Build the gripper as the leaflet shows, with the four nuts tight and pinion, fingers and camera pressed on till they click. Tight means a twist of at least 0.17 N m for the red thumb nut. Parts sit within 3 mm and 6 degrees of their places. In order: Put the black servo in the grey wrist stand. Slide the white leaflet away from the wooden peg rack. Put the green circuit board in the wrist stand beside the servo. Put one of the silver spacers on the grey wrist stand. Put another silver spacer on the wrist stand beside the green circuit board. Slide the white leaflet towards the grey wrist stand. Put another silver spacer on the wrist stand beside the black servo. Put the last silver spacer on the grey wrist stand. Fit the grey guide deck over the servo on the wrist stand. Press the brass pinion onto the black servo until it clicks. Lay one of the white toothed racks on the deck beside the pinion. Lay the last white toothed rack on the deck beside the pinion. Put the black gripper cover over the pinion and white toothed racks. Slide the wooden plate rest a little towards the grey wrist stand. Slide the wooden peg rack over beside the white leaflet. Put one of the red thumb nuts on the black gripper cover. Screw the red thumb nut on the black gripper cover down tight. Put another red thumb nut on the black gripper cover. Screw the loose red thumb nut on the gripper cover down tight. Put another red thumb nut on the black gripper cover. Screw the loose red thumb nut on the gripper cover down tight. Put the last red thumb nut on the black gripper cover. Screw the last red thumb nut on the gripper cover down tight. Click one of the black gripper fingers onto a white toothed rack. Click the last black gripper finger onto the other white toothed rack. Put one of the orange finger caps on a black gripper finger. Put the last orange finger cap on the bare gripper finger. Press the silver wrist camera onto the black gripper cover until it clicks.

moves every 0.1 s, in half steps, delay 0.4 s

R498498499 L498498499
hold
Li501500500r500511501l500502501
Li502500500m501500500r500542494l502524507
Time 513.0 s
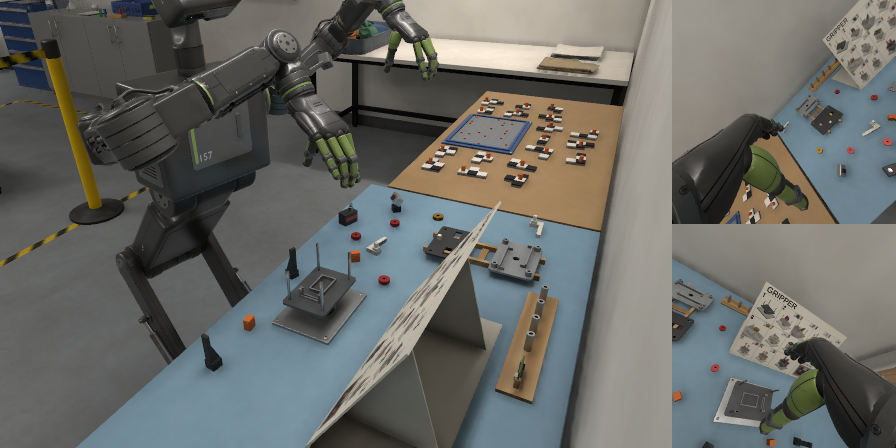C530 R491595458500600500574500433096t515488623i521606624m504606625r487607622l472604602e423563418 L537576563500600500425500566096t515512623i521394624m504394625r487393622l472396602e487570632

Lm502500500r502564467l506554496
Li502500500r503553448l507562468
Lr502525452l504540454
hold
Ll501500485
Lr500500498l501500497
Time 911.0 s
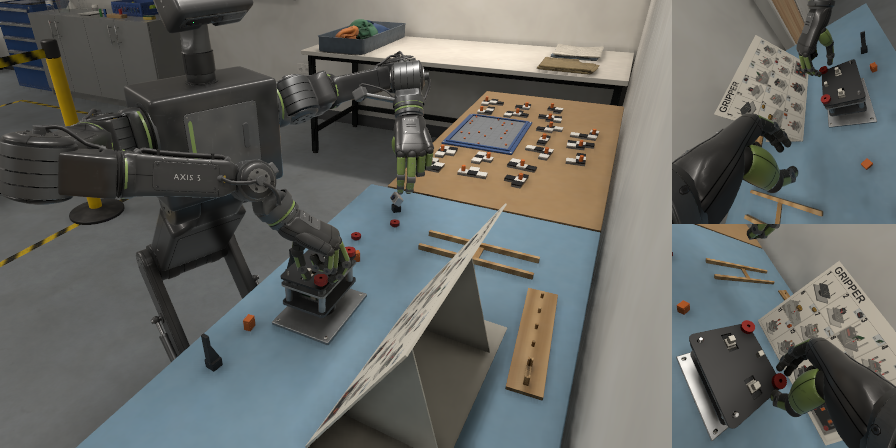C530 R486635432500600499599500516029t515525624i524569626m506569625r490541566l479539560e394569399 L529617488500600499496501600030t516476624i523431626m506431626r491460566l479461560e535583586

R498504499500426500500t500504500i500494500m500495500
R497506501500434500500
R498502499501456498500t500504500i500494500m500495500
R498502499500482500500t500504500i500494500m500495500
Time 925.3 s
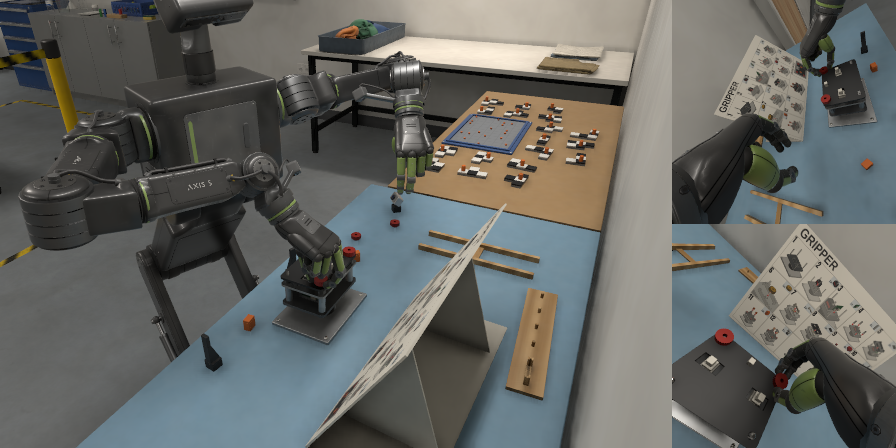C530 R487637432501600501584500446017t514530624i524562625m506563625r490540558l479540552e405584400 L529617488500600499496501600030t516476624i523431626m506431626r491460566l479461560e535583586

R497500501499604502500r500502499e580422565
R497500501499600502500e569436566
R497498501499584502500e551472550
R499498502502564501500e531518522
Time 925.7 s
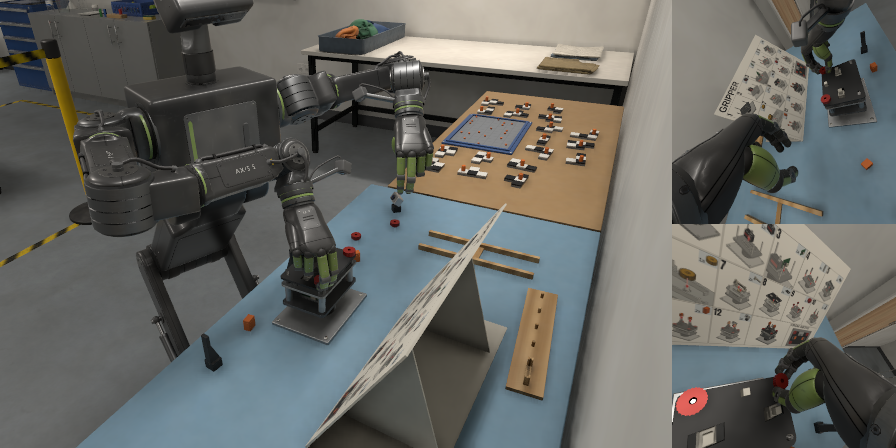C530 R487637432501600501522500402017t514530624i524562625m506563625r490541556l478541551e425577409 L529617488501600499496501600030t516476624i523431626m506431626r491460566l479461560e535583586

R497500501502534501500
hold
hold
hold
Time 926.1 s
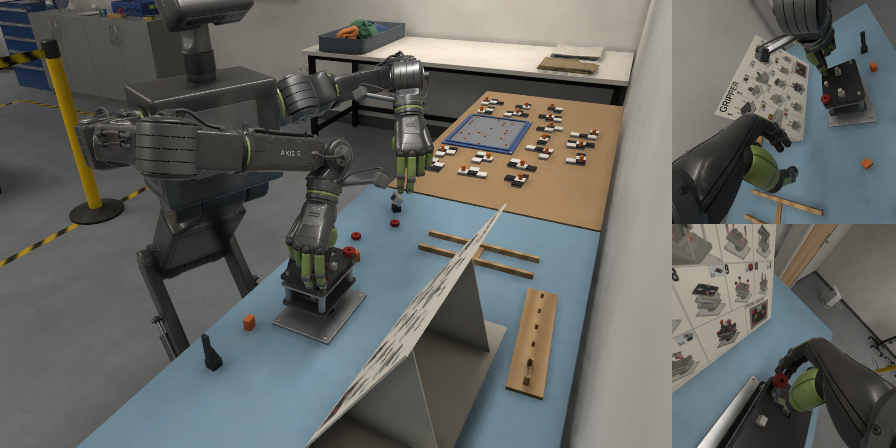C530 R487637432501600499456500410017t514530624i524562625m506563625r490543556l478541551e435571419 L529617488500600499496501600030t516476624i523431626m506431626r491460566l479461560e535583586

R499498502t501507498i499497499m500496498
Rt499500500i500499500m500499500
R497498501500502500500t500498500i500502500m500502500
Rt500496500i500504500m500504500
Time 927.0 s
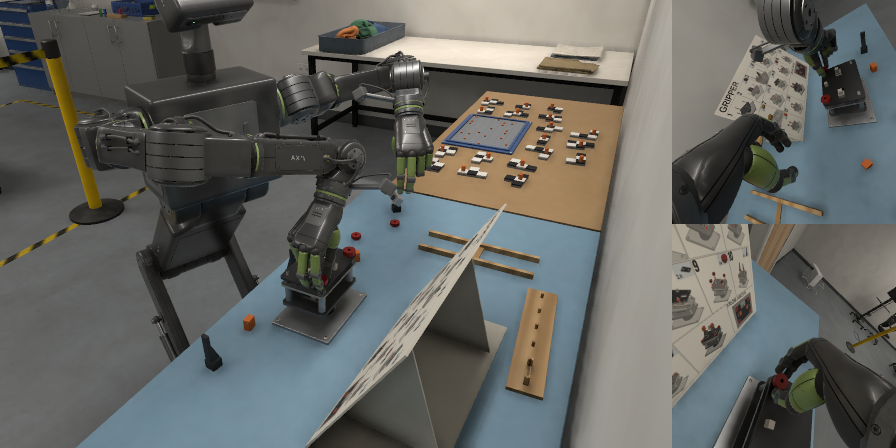C530 R487637432500600500447500415023t514527624i524565625m506566625r490543556l478541551e436572419 L529617488500600499496501600030t516476624i523431626m506431626r491460566l479461560e535583586

Rr500499506l500500504
R497494501500486500500l501499504
R497492501500464500500r500500504l501499504e488468498
R496492499500440500500e474460490
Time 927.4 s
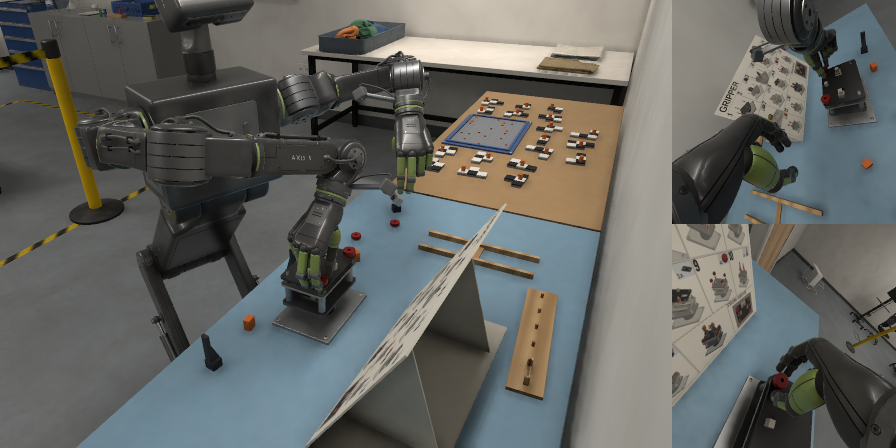C530 R487637432500600500447500415028t514525624i524568625m506569625r490542558l478540554e436572419 L529617488500600499496501600030t516476624i523431626m506431626r491460566l479461560e535583586

R494492498501418498500r500500502l500500502e457466476
R494494500501402498500e441486461
R496494501500398500500r500500501
R496498499500398500500
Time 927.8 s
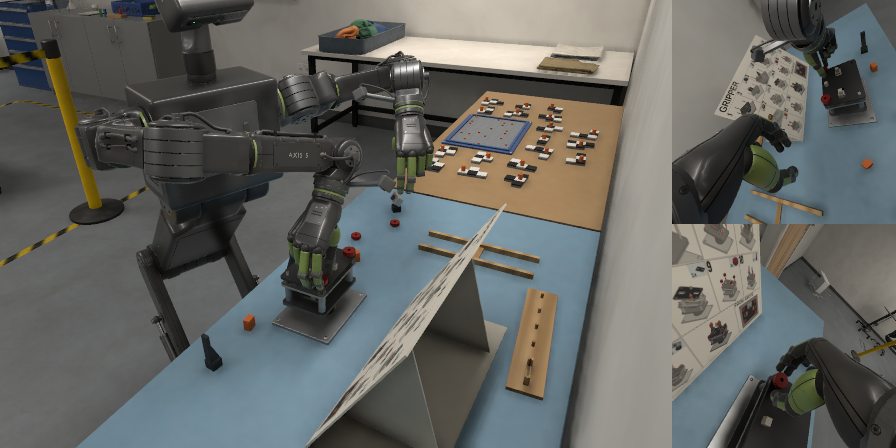C530 R487636432500600500464500407029t515525624i524568625m506569626r490540564l479539558e433567418 L529617488500600499496501600030t516476624i523431626m506431626r491460566l479461560e535583586

R498498499500398500500e417500457
R496498501500398500500
R496498501501398498500e412508466
R496498499503406499500
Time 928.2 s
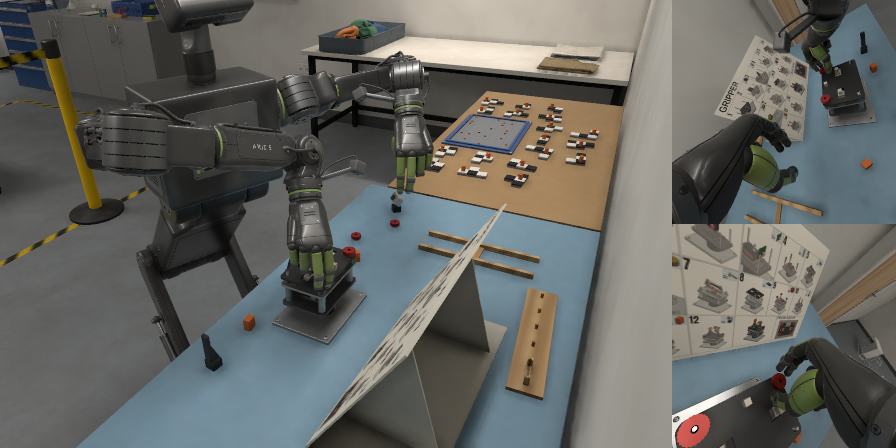C530 R487636432500600500536500407029t515525624i524568625m506569626r490540566l478539560e418564408 L529617488500600499496501600030t516476624i523431626m506431626r491460566l479461560e535583586

R499498497503418499500
R499500497502426501500
R499500497500430500500
R499496497501436498500
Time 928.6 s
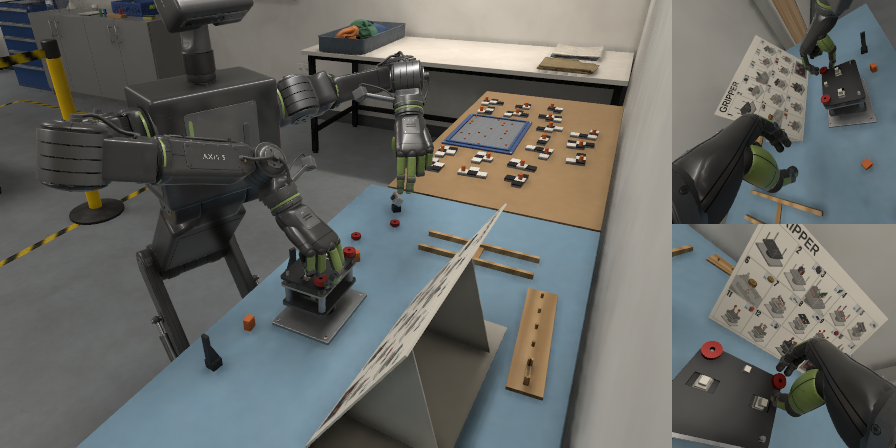C530 R486636432500600499591499458029t515525624i524568625m506569626r490540566l478539560e400565401 L529617488500600499496501600030t516476624i523431626m506431626r491460566l479461560e535583586

R498496499501438498500
R498498499501434498500e496572486
R498502499500428500500e512610487
R497504497500424500500t500503500i500496500m500496500e530600497
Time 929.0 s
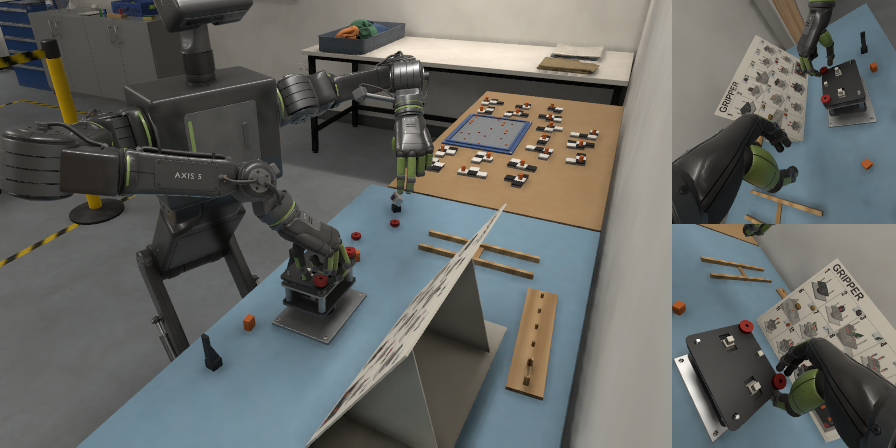C530 R486636432500600499599500513029t515525624i524568625m506569626r490540566l478539560e395568399 L529617488500600499496501600030t516476624i523431626m506431626r491460566l479461560e535583586

R499504497500428500500t500505500i500495500m500495500
R497506501500438500500i500495500m500494500
R499500502501460498500t500504500i499500500m500494500
Rt500499500m500494500
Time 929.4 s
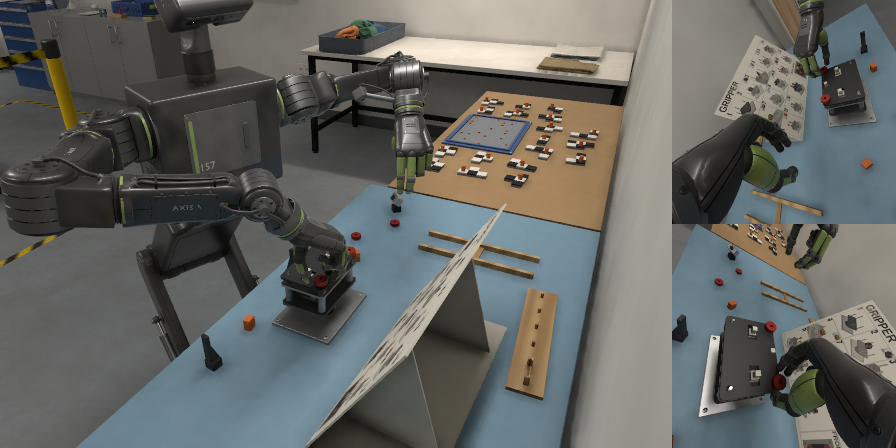C530 R487636432501600500580500560029t515525624i524568625m506569626r490540566l478539560e397586397 L529616488501600499496501600030t516476624i523431626m506431626r491460566l479461560e535582586

Rt500501500i500499500m500499500
Rt501507498i500495499m500497498r500500499l501500499
R496502499498520499500t501511497i500493498m500496497r500500497l501500497
R496500501498544499500t501509498i499495499
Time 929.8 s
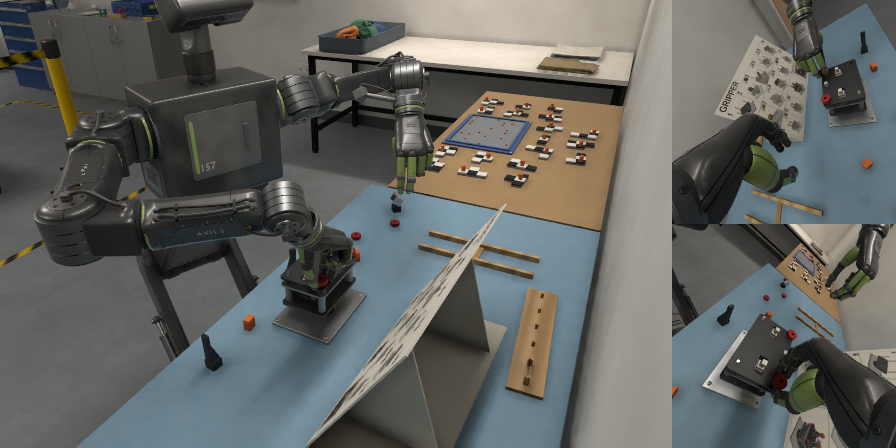C530 R487637432501600501552499585020t515528625i524564626m506563626r490540566l478539560e403591399 L529617488500600499496501600030t516476624i523431626m506431626r491460566l479461560e535583586

R496498501500560500500t501509498r500500497
R496500501500570500500t501510498i499495499m500494498r500500497l501500497e466458494
R496500501500574500500t502512497i499494498
R496500501500574500500t502513497i499493498m500493498r500500497
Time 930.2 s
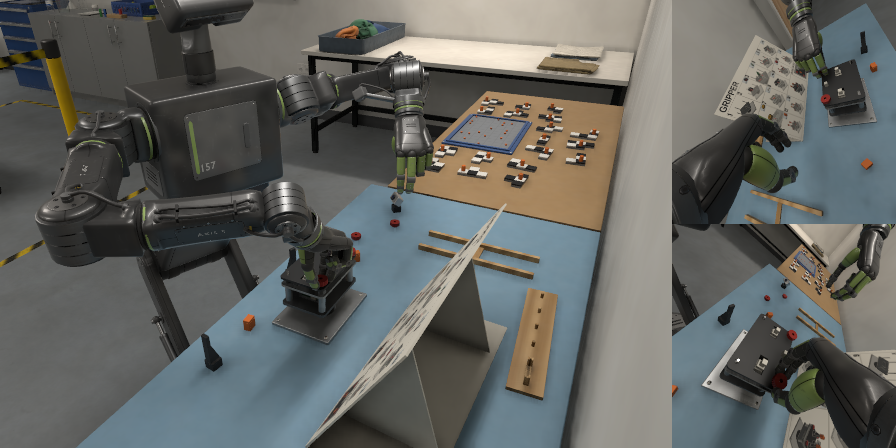C530 R487637431501600500561499579018t515530624i524563625m506562625r490540564l479539558e399590398 L529617488500600499496501600030t516476624i523431626m506431626r491460566l479461560e535583586

R495500503500572500500m500493497r500500497l500500498e494482500
R495500503500572500500t502512496l500500498
R497500503500578500500m499492497r500501497
R497500503500584500500l500501498
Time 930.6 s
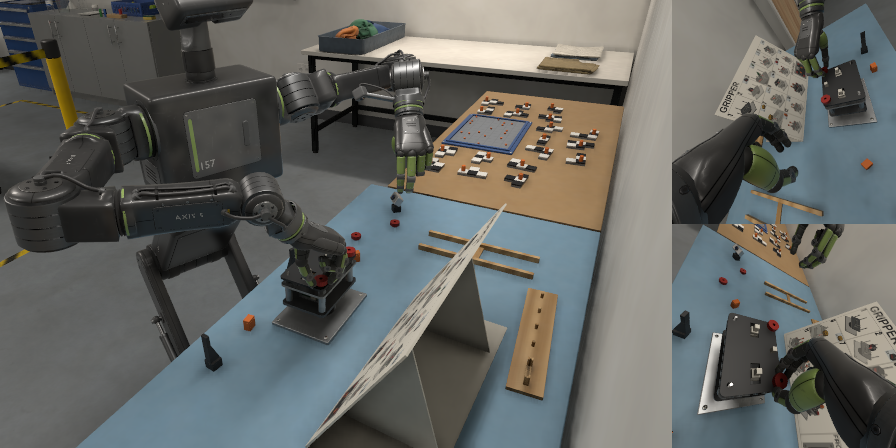C530 R487637432501600500592500538017t515530624i524563625m506563625r490540561l479539555e393581397 L529617488501600499496501600030t516476624i523431626m506431626r491460566l479461560e535582586

R497500503500592500500
R497500503500600500500
R499500504498602499500r499501499l500501499e592498529
R499500502497602501500
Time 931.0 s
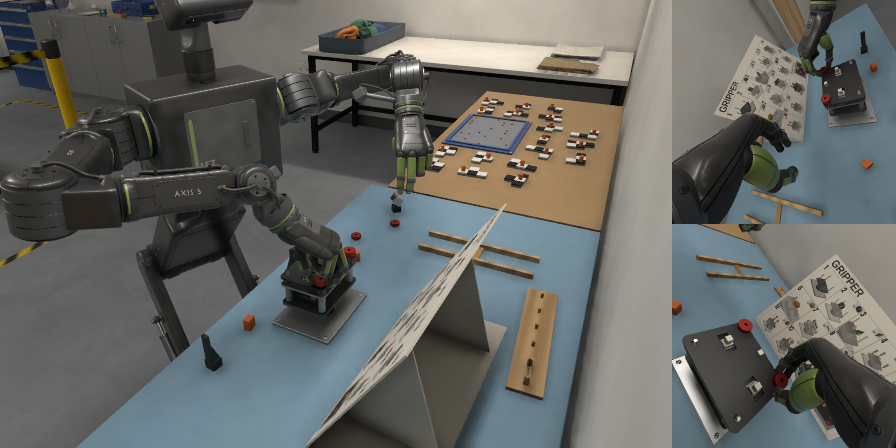C530 R487637432500600500598500482017t515531624i524563625m506563625r491540558l479539553e397580398 L529617488500600499496501600030t516476624i523431626m506431626r491460566l479461560e535582586

R499500502499604502500e595492545
R499500504501604503500m500494498r500502499l500501500e590464554
R499500504499602502500e583436564
R497500501499602502500e571434566
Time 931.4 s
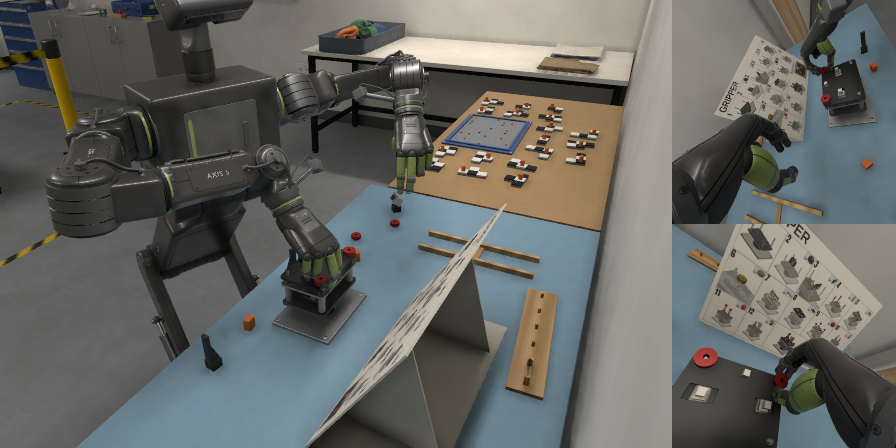C530 R487637432501600500561499420017t515530624i524562625m506562625r490541556l479541551e415581403 L529617488500600499496501600030t516476624i523431626m506431626r491460566l479461560e535583586

R497498501499588502500e554460555
R499498502499568502500e537512528
R499500502502540501500
R497500501502516501500
